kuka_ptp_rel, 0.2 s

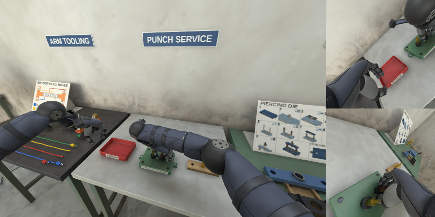R joints 84 -12 -95 53 -116 113 -42, 574 36 47, 0 0 -100, 24 -97 0, 28, tips 15 25 124, 21 68 126, 4 68 125, -13 69 122, -28 71 110. L joints 66 68 -51 102 80 -72 8, 556 340 163, 0 0 -100, -93 38 0, 30, tips 15 -24 124, 24 -70 126, 6 -69 125, -10 -40 66, -21 -39 60. Torso joints 657. Base. Camera 141 5 548, 89 5 -46, 6 -100 0

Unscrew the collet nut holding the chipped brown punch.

R: PTP_REL {A1 0.03, A2 0.32, A3 -0.01, A4 0.58, A5 -0.01, A6 -0.09, A7 -0.08}
R: GRIP(7.3)
R: SET_thumb({thumb_x 0.0, thumb_y 3.0, thumb_z 0.0})
R: SET_index({index_x 0.0, index_y -3.0, index_z 0.0})
R: SET_middle({middle_x 0.0, middle_y -4.0, middle_z 0.0})
R: SET_ring({ring_x 0.0, ring_y -3.0, ring_z 0.0})
R: SET_little({little_x 0.0, little_y -4.0, little_z 0.0})
L: PTP_REL {A1 0.06, A2 -0.04, A3 -0.01, A4 0.11, A5 -0.08, A6 -0.08, A7 0.13}
L: GRIP(30.5)
